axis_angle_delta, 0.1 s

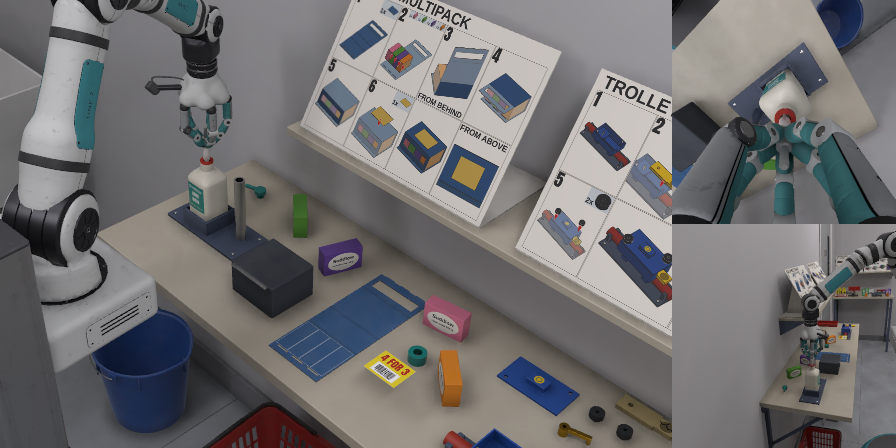R 548 212 218, 0 0 -100, 100 -7 0, 11, tips 0 -13 146, 13 -3 146, 8 12 146, -8 12 146, -13 -4 147. Base. Camera -532 -1069 1238, 61 52 -59, 67 -74 4

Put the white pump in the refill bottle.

position: 0.0 0.0 -0.4; gripper: 0.0; thumb: 0.0 0.6 -0.3; index: -1.0 0.6 -0.7; middle: -0.7 -0.7 -0.5; ring: 0.7 -0.9 -0.6; little: 1.0 0.3 -0.5
